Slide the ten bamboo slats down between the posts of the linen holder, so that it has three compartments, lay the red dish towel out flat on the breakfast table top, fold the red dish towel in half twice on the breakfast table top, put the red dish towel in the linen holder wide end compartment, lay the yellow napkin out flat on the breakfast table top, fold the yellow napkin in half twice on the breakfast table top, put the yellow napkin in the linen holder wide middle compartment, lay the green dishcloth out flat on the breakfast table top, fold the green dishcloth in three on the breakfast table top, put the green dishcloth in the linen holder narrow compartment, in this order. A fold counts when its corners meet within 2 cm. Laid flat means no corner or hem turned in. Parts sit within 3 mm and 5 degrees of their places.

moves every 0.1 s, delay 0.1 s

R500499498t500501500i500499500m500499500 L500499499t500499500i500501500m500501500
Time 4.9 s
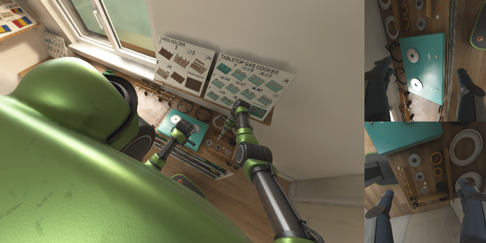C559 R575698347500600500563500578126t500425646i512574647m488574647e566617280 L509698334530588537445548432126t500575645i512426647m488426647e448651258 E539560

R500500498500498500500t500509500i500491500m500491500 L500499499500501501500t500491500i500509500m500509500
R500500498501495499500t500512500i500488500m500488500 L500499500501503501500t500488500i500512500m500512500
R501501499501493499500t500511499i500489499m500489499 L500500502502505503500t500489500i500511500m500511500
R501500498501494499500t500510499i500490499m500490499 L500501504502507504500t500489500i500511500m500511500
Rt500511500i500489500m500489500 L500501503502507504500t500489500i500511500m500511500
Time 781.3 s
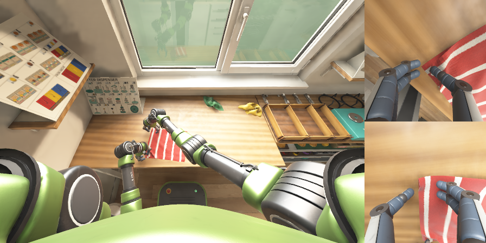C558 R441708360495600500600505500045t500468645i512530647m488530646e513629296 L435707311495600495571507570020t500519646i512482646m488482646e452651220 E500558

L498506496
L498506495
L498505495
Ri500500501
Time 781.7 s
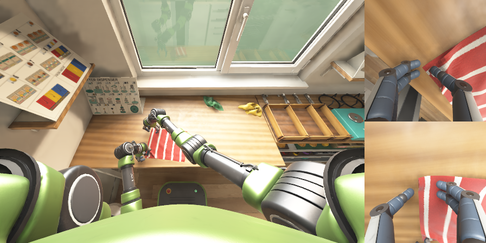C558 R441708360495600500600505500045t500468645i512530647m488530647e513629296 L434708310495600495571507570020t500519646i512482646m488482646e453650219 E500558

L499498497
Ri500501500 L500492500500501500500
Rm500500499 L504483508500505499500
L508476517501510498500
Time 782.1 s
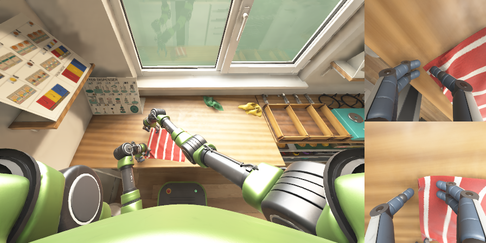C558 R440708360495600500600505500044t500468645i512530647m488530647e513629296 L433708310495600495571507570020t500519646i512482646m488482646e453650219 E500558

L512473524502515498500
L514474527502518498500
L515477525501519498500
L514482521500517499500
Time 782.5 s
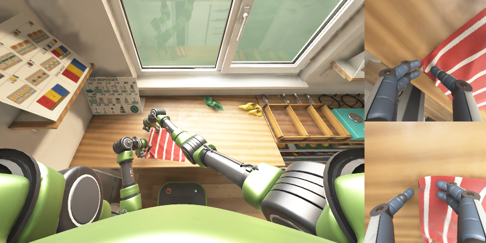C558 R441708360495600500600505500045t500468645i512531646m488530646e513629296 L436700316496600497580505560020t500519646i512482646m488482646e450652225 E500558

Rm500500501 L511489514500512499500
hold
hold
L501499499500501500500
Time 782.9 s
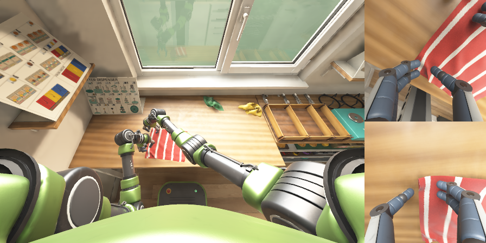C558 R441708360495600500600505500045t500468645i512531646m488531647e513629295 L440696322497600498588504548020t500519646i512482646m488482646e447653232 E500558

hold
hold
R501495499
R502488499
R506479500501500500500
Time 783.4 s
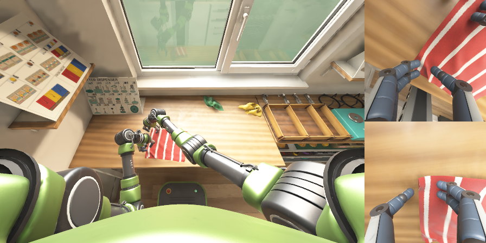C558 R441708360495600500600505500045t500468645i512531647m488531647e513629295 L440696322497600498588503547020t500519646i512482646m488482646e447653232 E500558

R511471502501500499500
R517470504500499498500 L501499499
R523472506500499497500
R526475507500499496500
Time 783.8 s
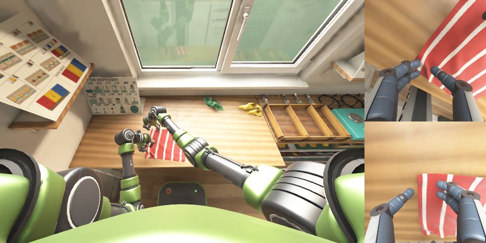C558 R443701360496600501600504500045t500468645i512531647m488531647e516632293 L440696322497600498588503547020t500519646i512482646m488482646e447653232 E500558

R529476506500498496500
R528476506500498496500
R527475506500498496500
R523479505500499496500
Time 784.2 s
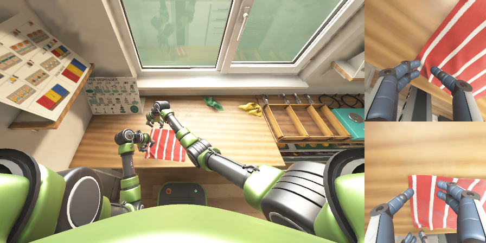C558 R451693363500600501600500502045t500468645i512531647m488530647e520634292 L440696322497600498588503547020t500519646i512482646m488482646e447653232 E500558

R518483504
R512489503
R506494501
hold
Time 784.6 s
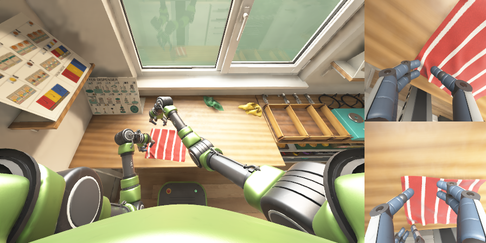C558 R457688364503600501600497503045t500468645i512531647m488530647e522635293 L440696322497600498588503547020t500519646i512482646m488482646e447653232 E500558

R501499499500500499500
hold
hold
hold
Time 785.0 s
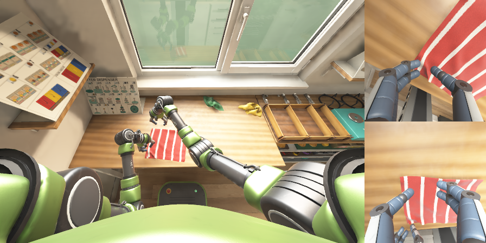C558 R458687365504600501600496503045t500468645i512531647m488530647e522635293 L440696322497600498588503547020t500519646i512482646m488482646e447653232 E500558

R501499500 L502499500
R503499501 L503499501 B499502500
R505499502 L505499502 B498504500
R507499503 L507500503 B496506500
R509499504 L509500504 B495507500
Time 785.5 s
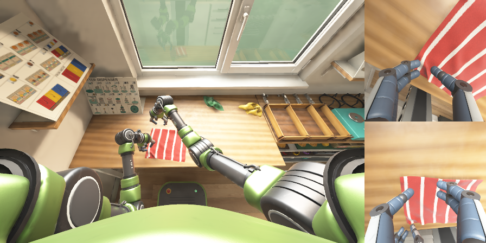C558 R458687365504600500600496503045t500468645i512531647m488530647e521635293 L440696322497600498588504547020t500519646i512482646m488482646e446653232 E500558

R511499505 L511499506 B494509499
R514499507 L513499507 B493510499
R516500508 L515499509 B492512500
R517500509 L517499509 B492513500
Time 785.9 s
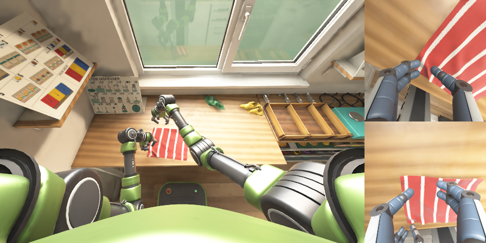C558 R461687367504600501600496503045t500468645i512531647m488530647e523635294 L444696324497600498588504547020t500519646i512482646m488482646e446654233 E500558

R517499510 L518499510 B492513500
R518499511 L518500510 B491513499
R519499511 L519500511 B491514500
R520499510 L519499510 B491514500
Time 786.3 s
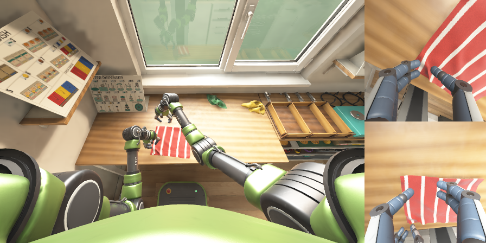C558 R467687370504600501600496503045t500468645i512531647m488530647e525635295 L449696327497600498588504547020t500519646i512482646m488482646e445654235 E500558

R518499510 L518499510 B492513500
R517499509 L518499509 B492512499
R517499509 L517499509 B493512499
R515499508 L515499508 B493510500
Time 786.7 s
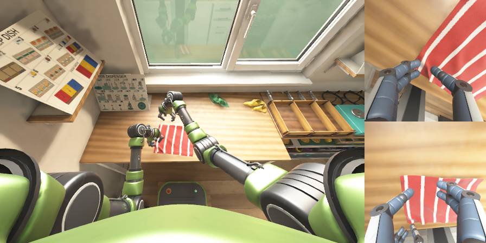C558 R472687374504600501600496503045t500468645i512531647m488530647e528634297 L455696331497600498588504547020t500519646i512482646m488482646e444654239 E500558

R513499507 L513499507 B494509500
R511499505 L511499505 B495507500
R509499504 L509499504 B497505500
R506500502 L506500503 B498503500
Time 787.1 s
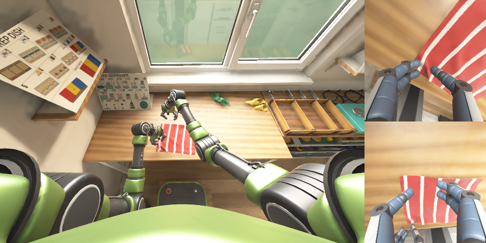C558 R477687376504600501600496503045t500468645i512531647m488530647e529634298 L459696333497600498588504547020t500519646i512482646m488482646e444654241 E500558

hold
R503500500
L501499499
hold
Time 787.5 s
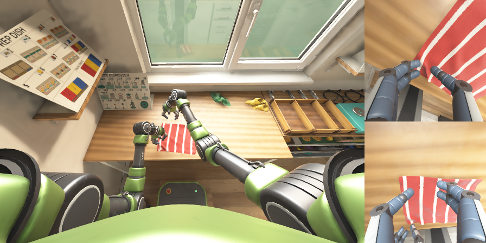C558 R478687377504600500600496503045t500468645i512531647m488530647e529634299 L460696334497600498588504547020t500519646i512482646m488482646e444654242 E500558

hold
hold
R504495500 L503500501500503500500t500508500i500491500m500491500
R509490500500499500500 L506500504500506500500t500517500i500483500m500483500
R515483502 L510502508500510500500t500523500i500477500m500476500
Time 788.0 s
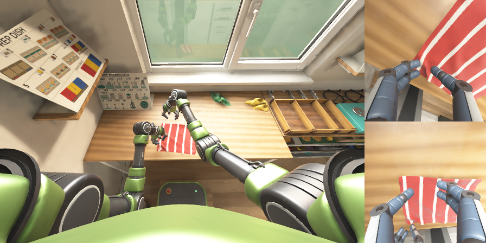C558 R478687377504600501600496503045t500468645i512531647m488530647e530634299 L460696334497600498589504546023t500521646i512480646m488481646e444654242 E500558

R520478504500498500500 L513504510500514500500m500482500
R521477505500498500500 L514506511500516499500
R521478506500497500500 L514506510501518499500
R518481505 L512507509501518499500
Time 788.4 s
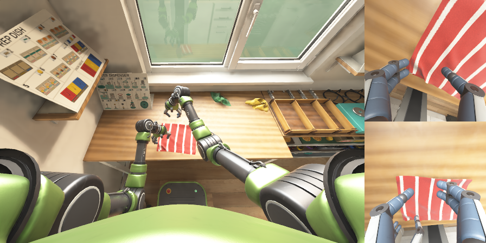C558 R483681378504600501600496504045t500468645i512531647m488530647e532634299 L463697337497600498594504534067t500543646i512459647m488458647e444654247 E500558

R514483505499497500500 L510508508501518499500
R509487503 L508509508500518499500
R506490501499497500500 L507509508500517499500
L506510507500517499500
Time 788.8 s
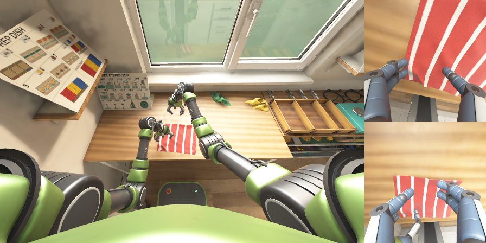C558 R488676380504600500600496507045t500468645i512531647m488530647e533633301 L467700340498600500599502515069t500544646i512458646m488457647e444654252 E500558

R502497499500499500500 L506510506500515499500
L505511504500511500500
L504512503
L503513502
